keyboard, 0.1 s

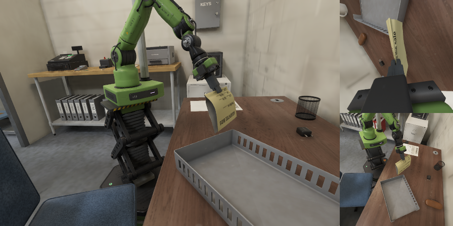R 180 169 671, 41 83 -39, -69 56 46, 2. Camera 357, -2 35 94, 100 6 0

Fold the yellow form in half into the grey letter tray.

> d1 r6 s23 k2 e2 l2 z3
